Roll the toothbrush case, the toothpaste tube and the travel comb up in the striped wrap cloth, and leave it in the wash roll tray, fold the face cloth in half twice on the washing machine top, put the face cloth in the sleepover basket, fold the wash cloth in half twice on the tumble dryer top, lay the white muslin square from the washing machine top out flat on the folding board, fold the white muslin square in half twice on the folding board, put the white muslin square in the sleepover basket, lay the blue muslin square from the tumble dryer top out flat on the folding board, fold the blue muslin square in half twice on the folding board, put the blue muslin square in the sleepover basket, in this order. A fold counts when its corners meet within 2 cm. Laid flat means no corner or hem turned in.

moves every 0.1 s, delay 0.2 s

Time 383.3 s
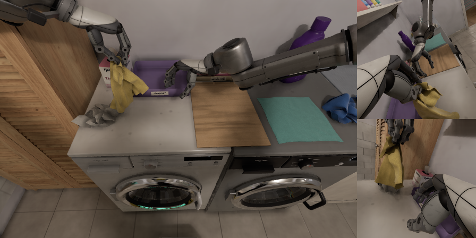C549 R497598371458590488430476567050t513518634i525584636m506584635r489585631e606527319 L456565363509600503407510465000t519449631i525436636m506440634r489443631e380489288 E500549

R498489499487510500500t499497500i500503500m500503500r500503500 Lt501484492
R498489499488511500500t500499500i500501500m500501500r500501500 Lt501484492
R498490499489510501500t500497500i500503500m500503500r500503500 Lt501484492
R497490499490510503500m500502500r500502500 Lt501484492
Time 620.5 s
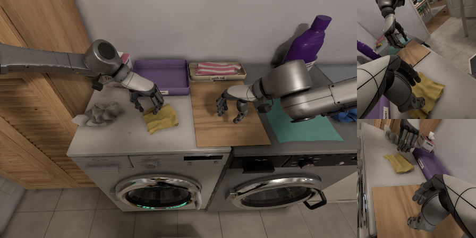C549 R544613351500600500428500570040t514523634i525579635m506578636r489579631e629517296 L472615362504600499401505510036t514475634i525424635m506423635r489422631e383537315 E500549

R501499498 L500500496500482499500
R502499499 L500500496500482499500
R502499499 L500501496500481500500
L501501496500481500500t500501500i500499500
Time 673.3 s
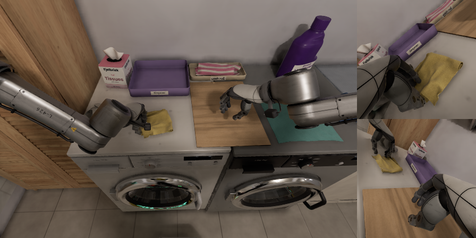C549 R546613355489599510429485569030t515528634i525573635m506574635r489574631e636527290 L464630353501600509491509401032t515473634i525426636m506425635r488425631e388531317 E500549

L499499499500500500500
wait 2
L501500499
L502501499
hold
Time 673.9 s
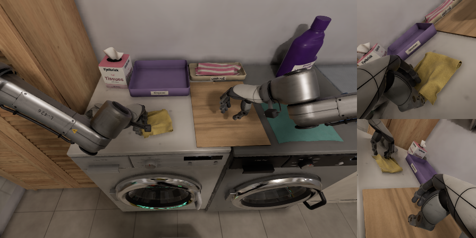C549 R546613355489599510429485569030t515528634i525573635m506574635r489574631e636527290 L464630353501600509491509401031t515473634i525425635m506426635r488425631e388532318 E500549

hold
hold
L500500499
L500502499
L500503499
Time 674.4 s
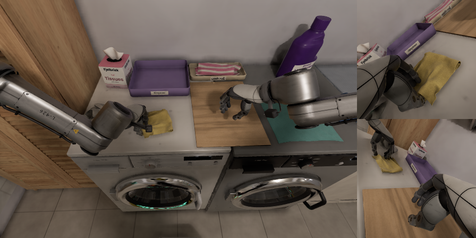C549 R546613355489599510429485569030t515528634i525573635m506574635r489574631e636527290 L465631353501600509491509401031t515473634i525425635m506426635r488425631e389532318 E500549

L499503499
L499504499
L499503499
Lt500501500
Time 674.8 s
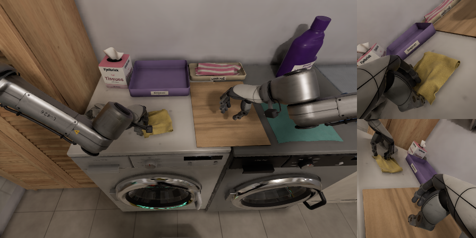C549 R546613355489599510429485569030t515528634i525573635m506574635r489574631e636527290 L465631353501600509491509401031t515472634i525425635m506426635r488425631e389533319 E500549

L499502500
hold
L499502499t500501501
hold
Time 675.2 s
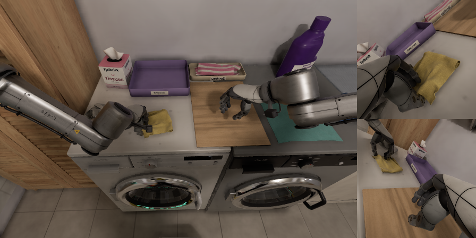C549 R546613355489599510429485569030t515528634i525573635m506574635r489574631e636527291 L465631354501600508491508401031t515473634i525425635m506426635r488425631e389533318 E500549

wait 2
Lt500502500
L499502500t499504500i500499500m500498500r500498500
Lt500503500i500501500m500499500r501500500
L499502501t499506500i500497500m500497500r500497500
L499502501t499504501i500499500m500499500r500499500
L499502502t499507500i500496500m500497500r500496500
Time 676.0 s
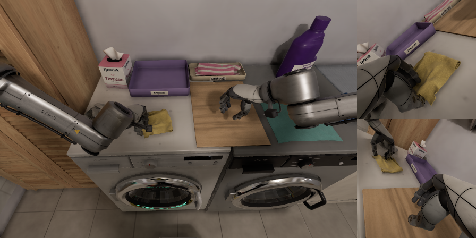C549 R546613355489599510429485569030t515528634i525573635m506574635r489574631e636527290 L465631354501600508491509401033t515474634i525425635m507425635r489424631e389533318 E500549

Lt499505501i500499500m500499500r500499500
L499502501t499508500i500496500m500496500r500496500
L499502501t499509500i500496500m500496500r500496500
L499502501
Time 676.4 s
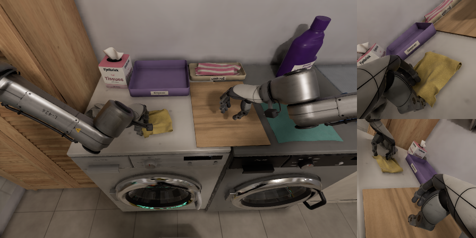C549 R546613355489599510429485569030t515528634i525573635m506574635r489574631e636527290 L465631355501600508491508401039t514478634i525422635m507422635r489421631e389533319 E500549

Lt499507500
hold
Lt499505501
hold
Lt499504501
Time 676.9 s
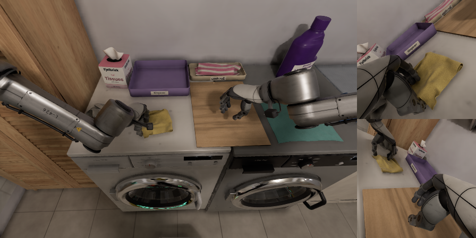C549 R546613355489599510429485569030t515528634i525573635m506574635r489574631e636527290 L465631355501600509491509401048t513482634i525418635m507418635r489417631e389533319 E500549

Li500499500m500499500r500499500
Lt499505500i500498500m500498500r500498500
L499502500500500500500i500499500m500499500r500499500
L499502501t499507500i500497500m500497500r500497500
L499502501499500500500t499505500i500499500m500499500r500499500
L499502501t499508500i500496500m500496500r500497500
L499502501t499505500i500499500m500499500r500499500
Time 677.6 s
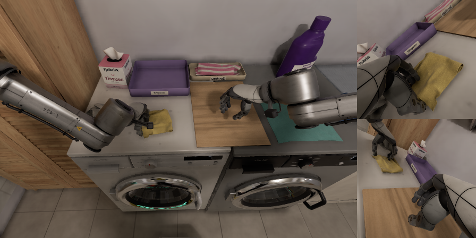C549 R546613355489599510429485569030t515528634i525573635m506574635r489574631e636527290 L465631356501600508491508401051t513484634i525416635m507416635r489415631e390533319 E500549

L498502500500500500500t499508500i500496500m500496500r500496500
L498502500t499507500
L499502500500501500500
hold
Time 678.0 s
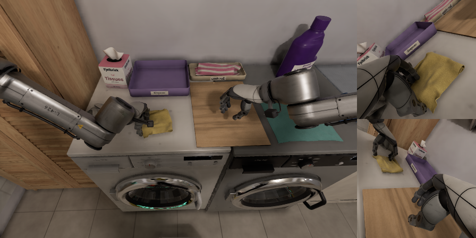C549 R546613355489599510429485569030t515528634i525573635m506574635r489574631e636527290 L465631357501600506492507401058t512488634i525414635m507413635r489413631e390532319 E500549

L499502499500500500500t499503500
Lt500502500
Lt499500500i500501500m500501500r500501500
Lt500494500i500503500m500502500r500505500
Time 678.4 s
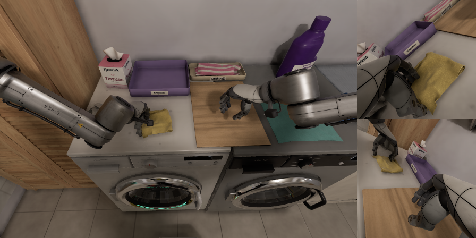C549 R546613355489599510429485569030t515528634i525573635m506574635r489574631e636527290 L465631357501600506491506401063t512491634i525411635m507411635r489410631e390532319 E500549

Lt500491500i500505500r500506500
Lt500492500i500503500r500504500
L499502501500500500500t500495500i500499500r500499500
L499502502t499503500i500494500m500496500r500493500
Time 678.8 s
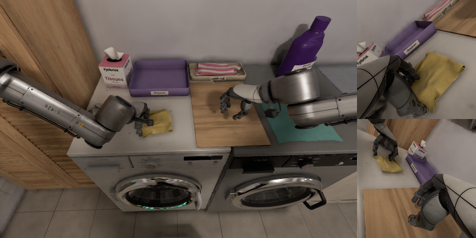C549 R546613355489599510429485569030t515528634i525573635m506574635r489574631e636527290 L465631357501600505491505401057t512487634i525415635m507413635r489415631e390532319 E500549

L499502502500500500500t500501500i500497500m500498500r500495500
L499502502t500503500i500496500m500497500r500496500
L499501502500500500500t499506500i500495500m500494500r500495500
L499502501t499507500i500494500m500492500r500494500
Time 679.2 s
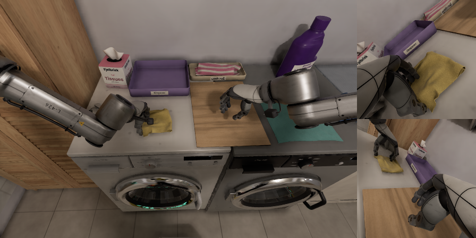C549 R546613355489599510429485569030t515528634i525573635m506574635r489574631e636527290 L465632358501600504491504400061t512488634i525411635m507411635r489410631e390531319 E500549

Lt499507500m500492500
hold
hold
Lm499498500
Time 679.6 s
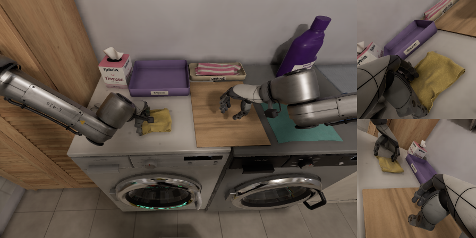C549 R546613355489599510429485569030t515528634i525573635m506574635r489574631e636527290 L465632359501600504491504400072t511493634i525406636m507403635r489405631e390531319 E500549

Lm499499500
Lm500498500
L499499499500500500500t500497500i500502500m500501500r500503500
L495494497t500490500i500506500m500503500r500505500
L490486494500499500500t501482499i499509500m500506500r500504500
L483482491499499501500t501480498i499511500m500508500r500504500
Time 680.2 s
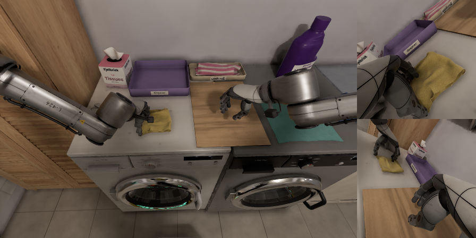C549 R546613355489599510429485569030t515528634i525573635m506574635r489574631e636527290 L465631359501600503491504400072t511493634i525406635m506402635r489406631e390531319 E500549

L480484488499501501500t501482497i499512499m500510499r500506500
L478490488499506500500t499505501i501500500m500501500r500501500e478488480
L479496488498511500500t499507501i501500500m500501500r500503500
L480499487498513500500t499504502i501502501m500503501r500505500
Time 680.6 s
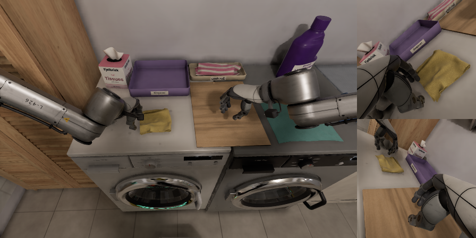C549 R546613355489599510429485569030t515528634i525573635m506574635r489574631e636527290 L458625355500600503490503400038t515471632i524420635m506412635r489413631e384526313 E500549

L481499487498514500500i500505500m500508500r500509500e474504475
L485500490499511500500t501497500i500505500m500510500r500505500e477506479
L492500495t500498499m501500500r500505500e491504491
Lt501492498i500506499m500499500r500504500e499501499
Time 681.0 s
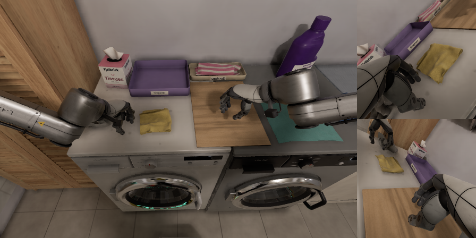C549 R546613355489599510429485569030t515528634i525573635m506574635r489574631e636527290 L450625350500600500472500404041t514476634i525422636m506417635r489419632e374524303 E500549

Lt500500501i500501500m500502500r500502500
L501499499t500501501i500499500m500505500r500501500
Lm500505500
L500498499501500500500t500499500i500501500m500505500r500502500
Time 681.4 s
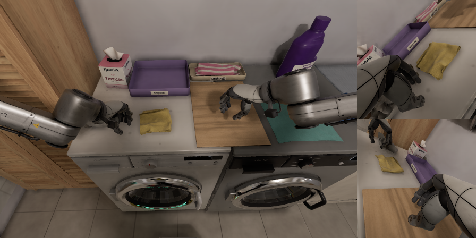C549 R546613355489599510429485569030t515528634i525573635m506574635r489574631e636527290 L449625350500600500470500405034t515473634i525426635m506419635r489423631e371525301 E500549

L500495501507499499500t500496499m500499500
L500492503513497497500t501491498i499505499m500500499r500504500
L500491504515496496500t500498500i500502500m500503500
L501491504516497495500t500499500m500501500r500504500
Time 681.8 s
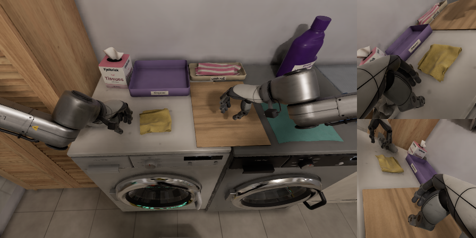C549 R546613355489599510429485569030t515528634i525573635m506574635r489574631e636527290 L449623350501600507471507405031t515472634i525426635m506423635r489425631e370526300 E500549

L502491504516497495500t500495499i500503500m500502500r500502500
L502491503516497496500t500500501i500502500m500501500r500503500
L502491503516497496500t500499501i500503500m500504500
L502491504517497495500i500502500r500502500e498519501
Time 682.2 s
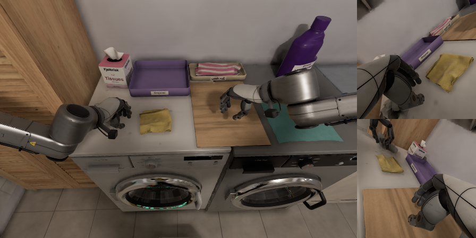C549 R547613355489599510429485569030t515528634i525573635m506574635r489574631e636527290 L450619353506596529477529407024t516467633i525429635m506425635r489429631e366535297 E500549

L501494505517498495500m500504500
L502497505517499496500t500499500m500504500r500501500
L502498505517499497500t500495499i500502500m500501500
L502499505517499497500t501490497i500504499m500501499r500501500e505523506
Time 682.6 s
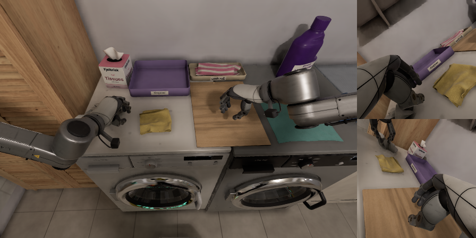C549 R546613355489599510429485569030t515528634i525573635m506574635r489574631e636527290 L450616356511586551482552416021t516467634i525432635m506429635r489431631e365543297 E500549

L503499505517499496500t500501500i500501500m500502500e507524507
L503499505517499496500t500499500m500501500r500501500e509524508
R500500499 L503499506517499497500t499505502m500499501
L503500506517499497500t500502500i500499500m500499500
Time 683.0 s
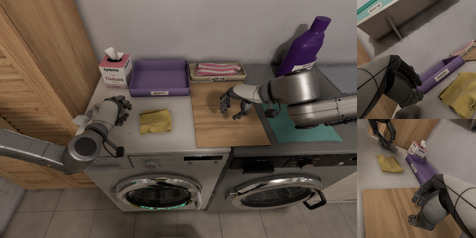C549 R547613355489599510429485569030t515528634i525573635m506574635r489574631e636527290 L452615360514570570486571431014t516463633i525434635m506432635r489432631e366553298 E500549

L503500506517500497500t500497499i500502500m500501500
L503499506517500497500t500500501i500501500m500501500r500501500
L503499506516499497500t500501500i500499500m500499500e514521509
L502500505515499497500t500496499i500501500m500501500e514518509
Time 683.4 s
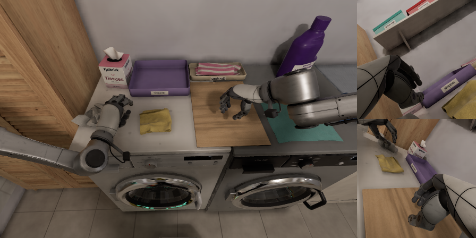C549 R546613355489599510429485569030t515528634i525573635m506574635r489574631e636527290 L453614363516551585490586450014t516463633i525434635m506432635r489432631e369563301 E500549

L502500503509500498500t500501500i500500501m500502500
L501500500503500499500
hold
hold
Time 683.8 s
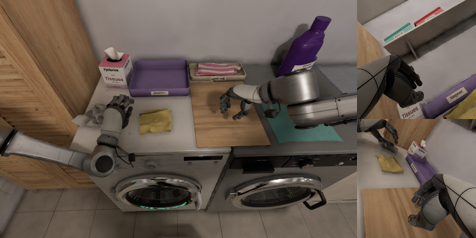C549 R546613355489599510429485569030t515528634i525573635m506574635r489574631e636527290 L454613365517535592494594465014t516463634i525434636m506433635r489433631e374570303 E500549

hold
L500502499
L499504499
L499505499
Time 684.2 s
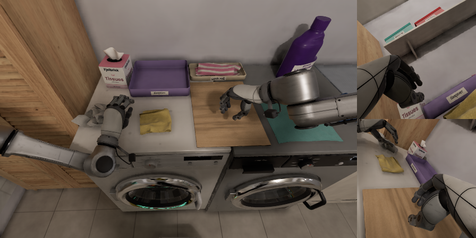C549 R546613355489599510429485569030t515528634i525573635m506574635r489574631e636527290 L454613365516535592494594465015t516465634i525434636m506433635r489433631e374570303 E500549

L500505499
L500505499
L500505499
L499505499501500500500
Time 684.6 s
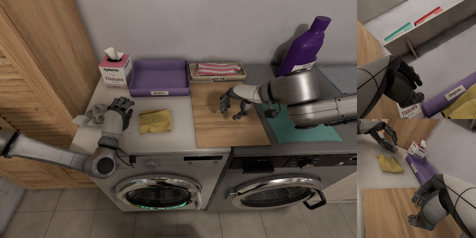C549 R546613355489599510429485569030t515528634i525573635m506574635r489574631e636527290 L454616365516535592494594465015t516465634i525434636m506433635r489433631e374572303 E500549

L499505499
L499505499
L500505498
L500505498
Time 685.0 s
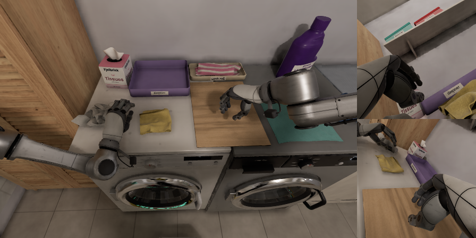C549 R546613355489599510429485569030t515528634i525573635m506574635r489574631e636527290 L453618365517534592494594466015t516465634i525434636m506433635r489433631e375574303 E500549

L500505499
L500504499
hold
hold
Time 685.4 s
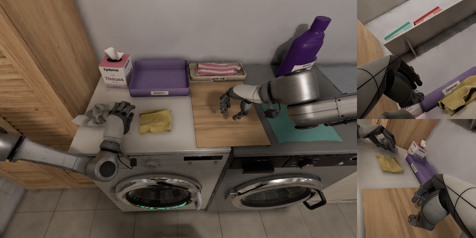C549 R546613355489599510429485569030t515528634i525573635m506574635r489574631e636527290 L453621365516534592494594466015t516465634i525434636m506433635r489433631e376576303 E500549

L501487499494498501500r500499500e497486503
L502476498487496502500t500502500i500499499m500499500r500498500e492476501
L504475496484495502500t499503500i500496500m500497501r500496500e490474500
L504481494484496501500t500501500i500498500m500499501r500499500e495480500
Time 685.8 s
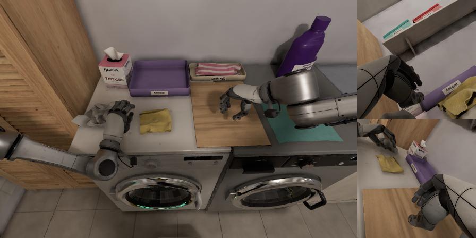C549 R547613355489599510429485569030t515528634i525573635m506574635r489574631e636527290 L454618365514540591494592461015t516465634i525434636m506434635r489433631e375574303 E500549

L504489494485496501500t499503500i500496500m500496500r500497500e499484503
L505496494485495501500t500501500i500499500m500499500r500499500
L505498494485495501500t499504500i500496500m500496500r500496500
L505498494484495501500t500501500i500499500m500499500r500499500
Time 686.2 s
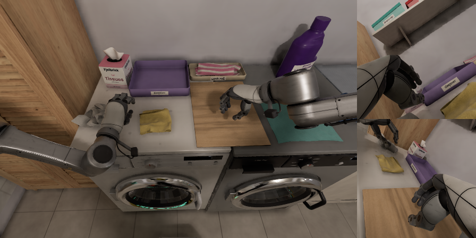C549 R546613355489599510429485569030t515528634i525573635m506574635r489574631e636527291 L455613363508560579495580440022t515468634i525430635m506430635r489430631e372565303 E500549

L505498494484495501500t499504500i500496500m500496500r500496500
L506498495485495500500t500501500i500499500m500499500r500499500e506489509
L506499495485495500500t499504500i500497500m500496500r500497500e507488510
L505499495485496501500t500501500i500500499m500499500r500499500e507487509
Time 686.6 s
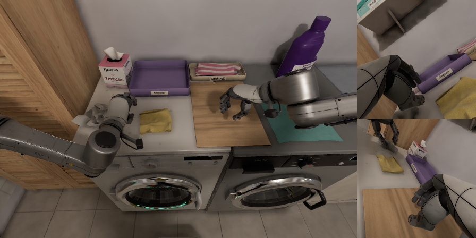C549 R546613355489599510429485569030t515528634i525573635m506574635r489574631e636527290 L457613360502577563500563423028t515471634i525427636m506427636r489426631e374562305 E500549

L505501494484496501500t499504500i500497500m500496500r500496500e508488509
L505502495484496500500t500501500i500499500m500499500r500499500e507489508
L505504495484496499500t499504500i500496501m500497500r500497500e506490507
L504505495484496498500t500501500i500499500m500500499r500499500e505487506
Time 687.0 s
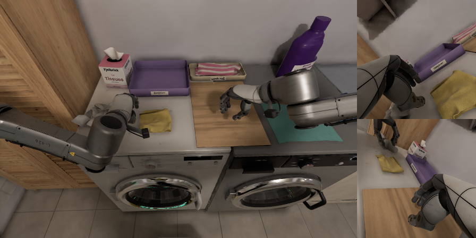C549 R546613355489599510429485569030t515528634i525573635m506574635r489574631e636527290 L459615358498590544505544410034t514474634i525425635m506424636r489423631e376557309 E500549

L504506495484497498500t499504500i500496500m500496500r500496500
L504505496484497499500t500501500i500499500m500499500r500500499
L504506496484496499500t499503500i500496500m500496500r500497500
L504505496486496499500t499506500i500494500m500494500r500494500
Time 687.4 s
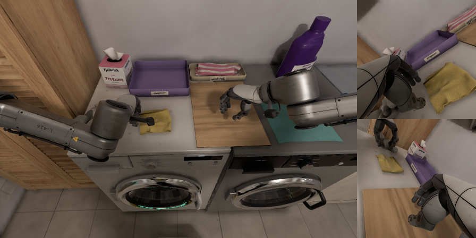C549 R546613355489599510429485569030t515528634i525573635m506574635r489574631e636527290 L461618355499598522510522403040t514477634i525422636m506421635r489420631e379553311 E500549

L503503497491498499500t499509500i500491500m500491500r500491500
Li500493500m500493500r500493500
Lr500496500
hold
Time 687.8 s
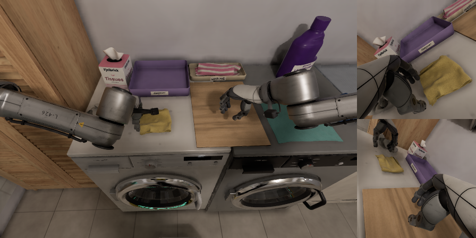C549 R546613355489599510429485569030t515528634i525573635m506574635r489574631e636527290 L463621353499600505514505401054t513484634i525414636m507414635r489413631e381550313 E500549

L499499499
Lt499503500i499496501m500505498r500501500
Lt498510501i496488501m499520488r499517495
Lt497518500i494485500m499534470r499535479
Lt497518499i494482498m500533458r500541454
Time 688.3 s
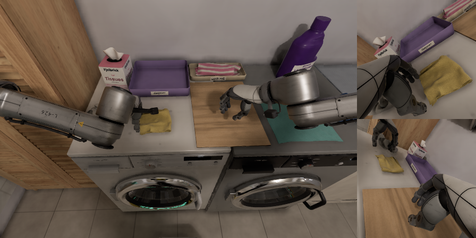C549 R546613355489599510429485569030t515528634i525573635m506574635r489574631e636527290 L462620353499600505514505401060t512488635i524409636m506415634r489412631e381550313 E500549

Lt498513498i495488498m502519461r502527452
hold
hold
Lm500500497r500500494
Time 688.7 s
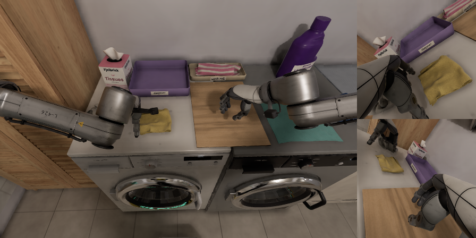C549 R546613355489599510429485569030t515528634i525573635m506574635r489574631e636527290 L462620353499600505514505401072t509509633i517389635m507452586r489457581e381550313 E500549

Lt500498500i500505501r500499495
Lt501495501i500509501
Lt501492501i500511501r500499499
Lt501491500i500510500
